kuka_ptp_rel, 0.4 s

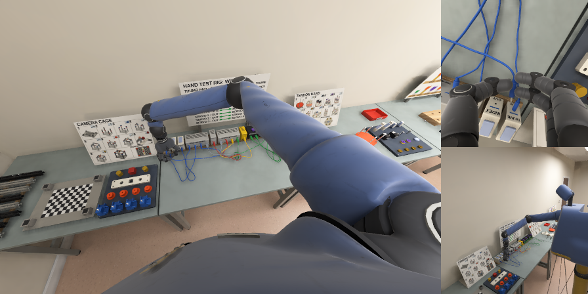R joints 78 1 -104 77 -73 -8 57, 728 192 74, 0 1 -100, -33 94 1, 2, tips 0 -14 159, 15 9 160, -15 11 161. Torso joints 875. Base. Head -12 52. Camera 132 -18 883, 60 -13 -79, -21 -98 0

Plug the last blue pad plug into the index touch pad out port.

PTP_REL {A1 0.57, A2 0.18, A3 -1.73, A4 -1.85, A5 1.50, A6 2.53, A7 9.16}
GRIP(0.0)
